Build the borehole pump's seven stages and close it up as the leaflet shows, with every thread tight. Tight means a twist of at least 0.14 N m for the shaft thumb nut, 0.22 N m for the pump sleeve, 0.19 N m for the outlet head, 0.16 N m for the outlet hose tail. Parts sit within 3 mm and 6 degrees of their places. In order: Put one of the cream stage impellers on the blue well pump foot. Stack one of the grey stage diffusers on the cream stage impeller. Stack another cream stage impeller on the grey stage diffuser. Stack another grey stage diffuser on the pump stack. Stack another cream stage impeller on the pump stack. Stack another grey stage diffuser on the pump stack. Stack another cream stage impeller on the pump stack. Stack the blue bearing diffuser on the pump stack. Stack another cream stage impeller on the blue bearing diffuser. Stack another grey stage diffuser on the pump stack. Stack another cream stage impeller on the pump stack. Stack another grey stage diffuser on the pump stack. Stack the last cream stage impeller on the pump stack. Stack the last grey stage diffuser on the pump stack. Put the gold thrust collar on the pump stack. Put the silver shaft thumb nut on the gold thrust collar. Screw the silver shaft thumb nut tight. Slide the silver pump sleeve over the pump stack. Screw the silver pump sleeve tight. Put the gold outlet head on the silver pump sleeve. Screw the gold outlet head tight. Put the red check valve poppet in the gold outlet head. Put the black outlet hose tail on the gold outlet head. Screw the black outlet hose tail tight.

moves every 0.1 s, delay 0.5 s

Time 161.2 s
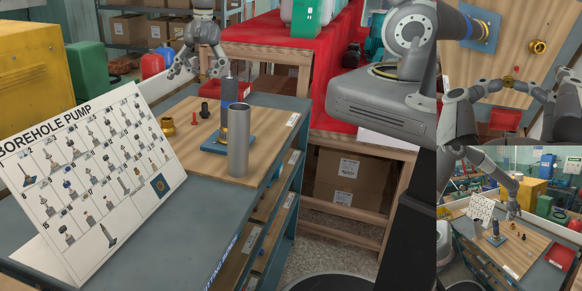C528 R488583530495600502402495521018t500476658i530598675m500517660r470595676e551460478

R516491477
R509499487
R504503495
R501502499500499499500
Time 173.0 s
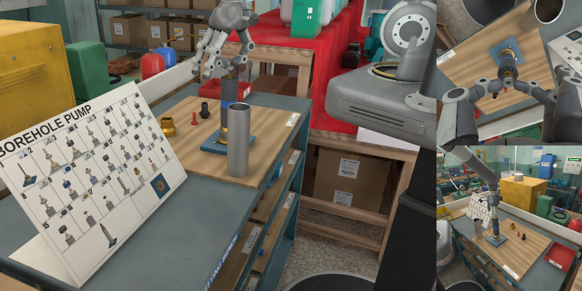C528 R507569502496600499418496443018t500477658i530599675m500518660r470595676e580442464

hold
R500501500500500501500
R500502500
R500502500
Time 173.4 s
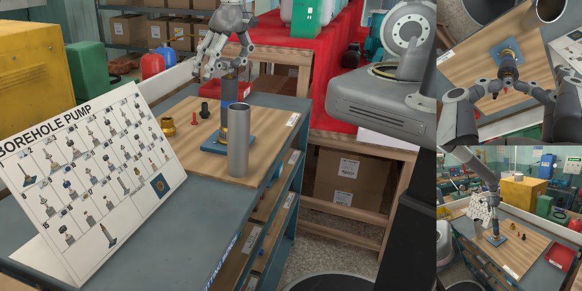C528 R507570502496600499418496443018t500477658i530599675m500518660r470595676e579442465

R500503500i500499500m500493496
hold
Ri500498500
Ri500497501
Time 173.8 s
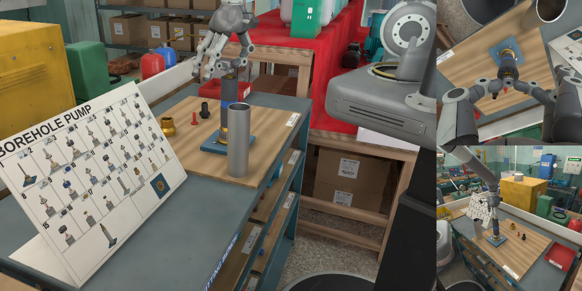C528 R507571502496600499418496443018t500477658i530599675m500518660r470595676e579442465

hold
R500502500500502500500t500505498i500500501m500492496r500501500
R500502500500514500500t500508497i500501499m500488494
R500502500500528500500m500487493
R500502500500538500500i500499500r500499500
R500502500500544501500
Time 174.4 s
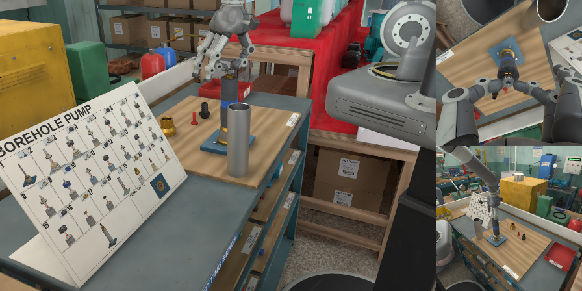C528 R507571502495600499418495443018t500477658i530595676m500518660r470595676e579443465

R500502500499546501500
R500502500499546500500
R500502499500546500500
R500502499500547500500
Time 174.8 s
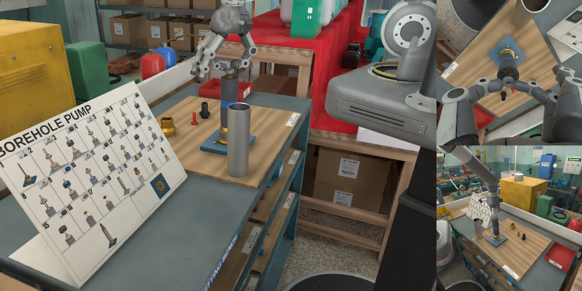C528 R507571502495600500405495469018t500477658i530595675m500518660r470596676e579442464

R500502499500548500500
R500501499500548500500
R500501499500548500500
R500501499500549500500
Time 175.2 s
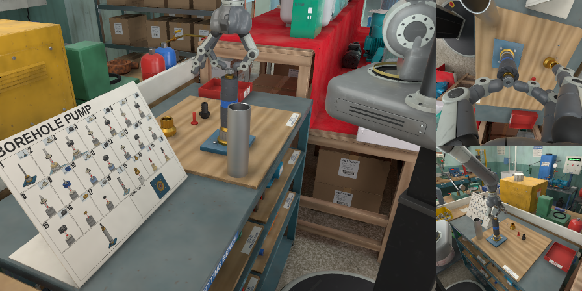C528 R508571503496600503408495538018t500477658i530595676m500518660r470595676e578442462

R500501499500550500500
R499501499500550500500e491502492
R499501499500550500500
R499501499500550500500
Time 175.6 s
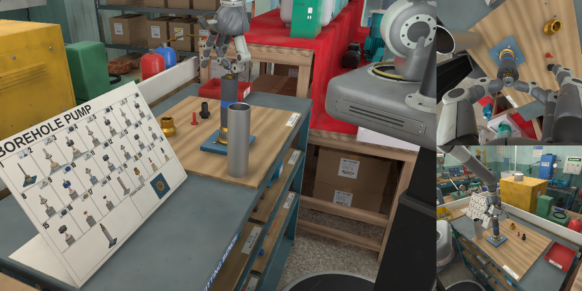C528 R509571503499600505449495586018t500477658i530595676m500518660r470595676e576443460

R499501499500552500500
R499501499500553499500
R499501499500554499500
R499501499500555500500
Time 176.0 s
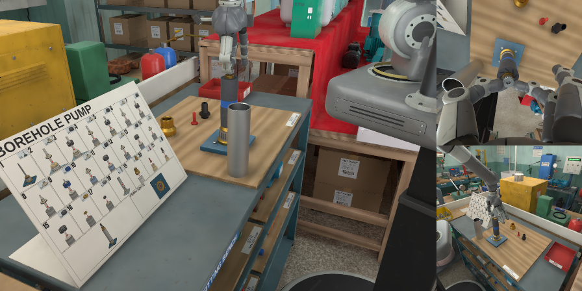C528 R509571502502600504522496597018t500477658i530595676m500518660r470595676e574443458

R499501499501555500500
R499501499500553500500
R499501499500543500500
R499501499500532500500t500505498m500490495
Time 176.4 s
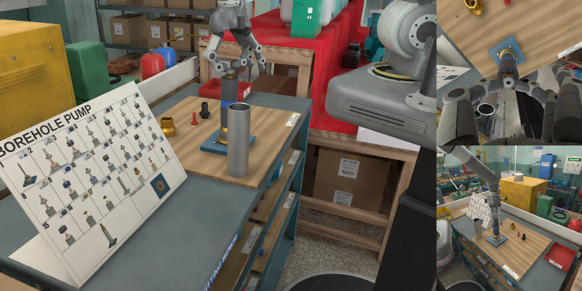C528 R509571502505600501585495553018t500477658i530595676m500518660r470595676e571444455

R499501499500517499500t500501500m500497499
Rt500499500m500501500
R499501499500500500500t500497500m500503500
R499501499500496500500t500496500m500504500
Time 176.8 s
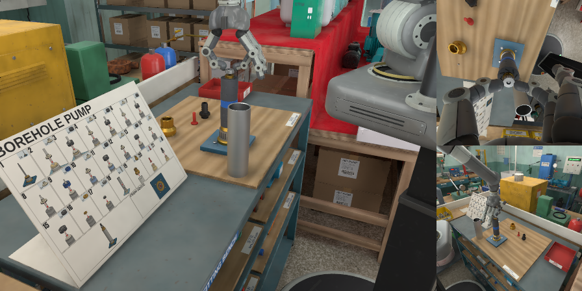C528 R509571501504600497596495473018t500478658i530595676m500519660r470595676e568445452

R500500500500484500500t500495500i500502499m500505500r500502499
R501500501500471500500t500492500i500515492m500509500r500514493
R501500501500459500500t500494500i500517491m500507500r500517491
R501500501500450500500i500516490r500520488
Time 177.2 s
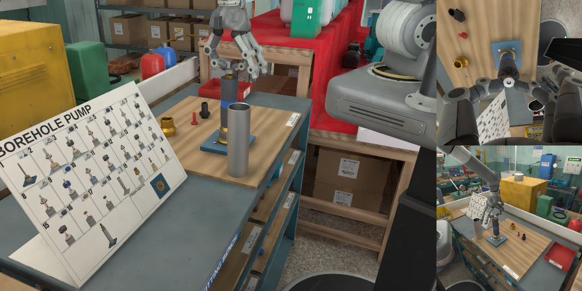C528 R508571501504600496584495446019t500477658i530595676m500519660r470595676e567445451

R500500501500447500500i500515490r500516488
R500500501500447500500i500513491r500512491
R500501501500447500500i500508493
R500501501500447500500i500504496r500503497
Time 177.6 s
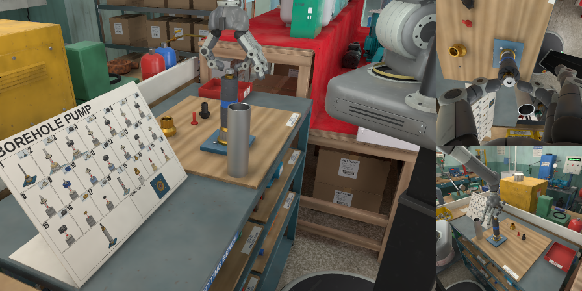C528 R508572501505600497597495476033t500471658i530603672m500527660r470603672e568445452

R499501501499448501500
R499501500499449500500r500501499
R500501500500450500500r500505496
R500501500500451500500r500505496
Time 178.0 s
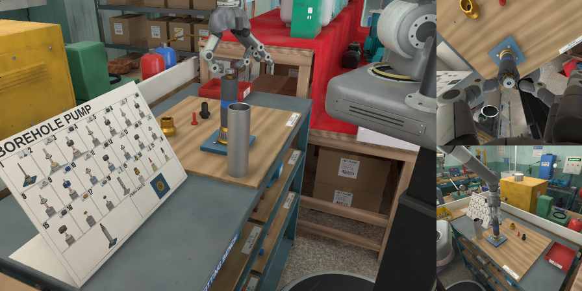C528 R509572502505600502584495554038t500468658i530621660m500529660r470623658e570444455

R500501500500452500500
R499501500500452500500
R499501499499453500500
R500501499499454500500
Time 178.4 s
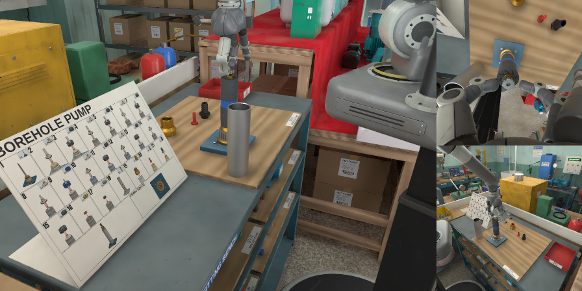C528 R509572502502600504518495598038t500468658i530624657m500529660r470621660e573444458

R500501500500454500500
R500501500500454500500
R500501500500454500500
R501501500500454500500
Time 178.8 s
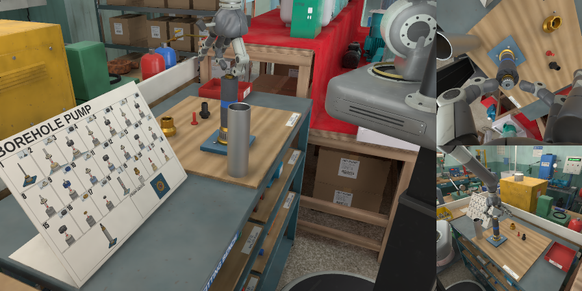C528 R508573503499600505446495584038t500468658i530624657m500529660r470624658e575443460

R501501499499454500500e500501503
R501501499499453500500
R500501499500452500500
R500501500500452500500
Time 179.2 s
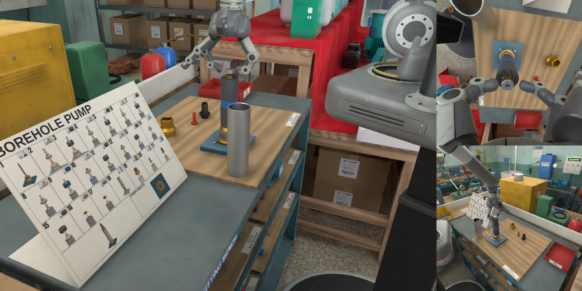C528 R507573502496600503404496527038t500468658i530624657m500529660r470623658e576443463

R500501500500452500500
R500500500500452500500
R501500500500452500500
R501500500500454500500t500506500m500495500
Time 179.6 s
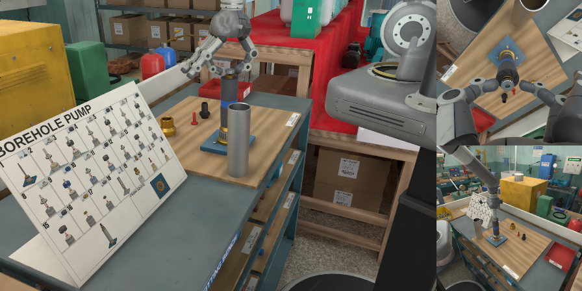C528 R507574502496600499407496464038t500468658i530624657m500529660r470623658e577443465

R501500500500461500500t500509500m500491500
R501500500500470500500t500502499i500499501m500496499r500500499
R500500500500485500500t500502500i500501500m500497500r500501499
R500500499500496500500t500497500m500495500r500502498
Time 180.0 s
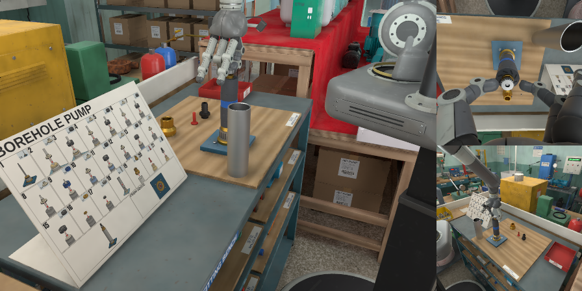C528 R507574501498600496465496406038t500468658i530624657m500529660r470623658e577444468

Rt500498500
Rt500500499m500499499
Rt500506498i500496503m500495497r500501499
R500500501500504500500t500509497i500493506m500491495r500497502
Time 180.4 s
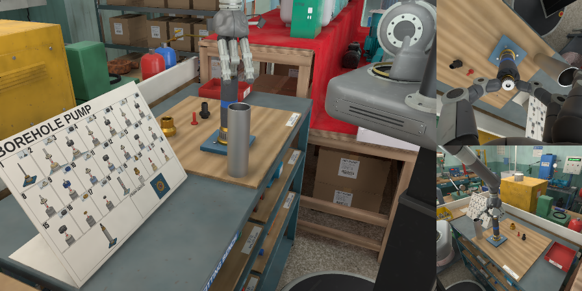C528 R508574501500600496518496402027t500473658i530624657m500523660r470622660e578444471

R500500500500517500500t500509497i500493506m500489495r500494505
R500499500500530500500i500492506r500493505
R500499500500540500500i500492506r500495504
R499500500500546500500i500492506r500495503
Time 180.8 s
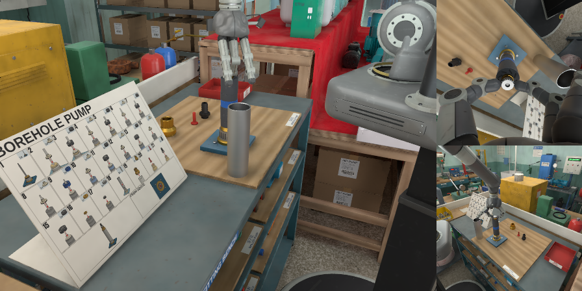C528 R508574501500600496519496402025t500472658i530625657m500520660r470621660e578444471

R499500500500548500500i500492505r500494504
R500500499500549500500t500507497i500492505
R500500499500549500500i500492505r500494503
R500499500500549500500i500492505r500496502
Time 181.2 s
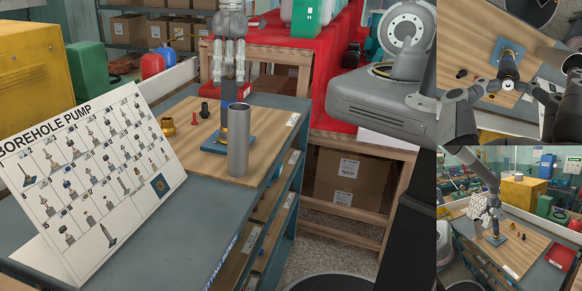C528 R507574501498600496486496401021t500475658i530615664m500518659r470613667e578444470

R500499499500549500500i500494503r500496502
R500500499500548500500i500497501r500495502
R500500499500548500500i500498501
R500500499500548500500i500497501r500495502
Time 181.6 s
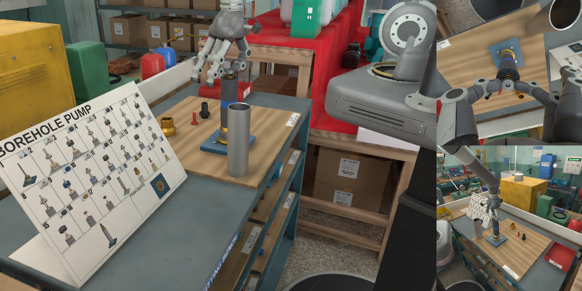C528 R507574502496600498428496430020t500475658i530607670m500518659r470607671e577444467

R500500499500549500500r500496502e495500491
R500500499500549500500
R499500499500548500500i500498501
R500500499500548500500
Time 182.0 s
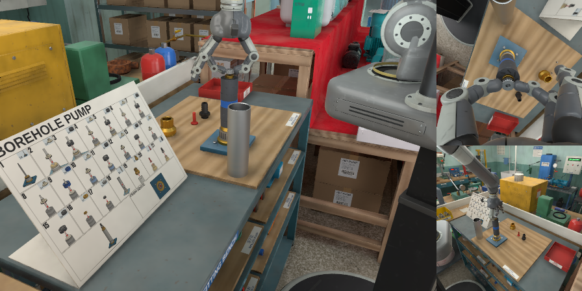C528 R507574503496600501400496499020t500475658i530599675m500518659r470601674e576443465

R500500499500548500500
R499500499500548500500
R499500499500549500500
R499500499500549499500
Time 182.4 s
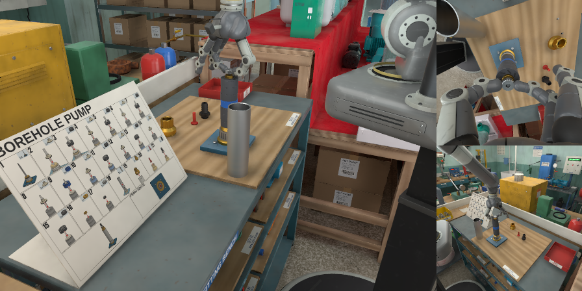C528 R508574503498600503433496574020t500475658i530596676m500518659r470595676e575443462

R499499499500550499500
R499499499501551500500
R499500499501551500500
R499500499500551500500
